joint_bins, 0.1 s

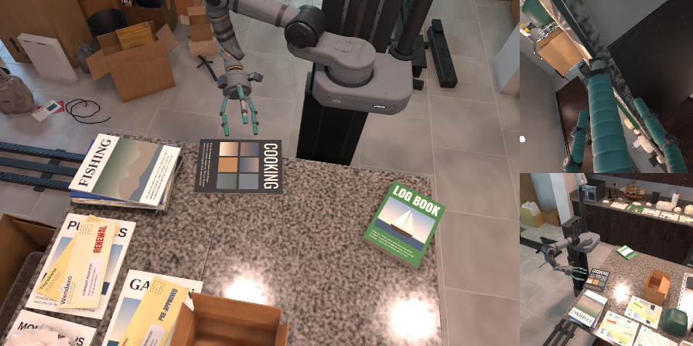R joints 104 0 73 122 39 81 -136, 234 -311 940, 92 31 -24, -18 -22 -96, 98. Torso joints 817. Base. Camera 1024 -113 1933, -53 -9 -84, -18 98 0

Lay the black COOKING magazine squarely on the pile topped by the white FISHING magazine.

112 158 140 121 117 134 130 194 126 128 128 128
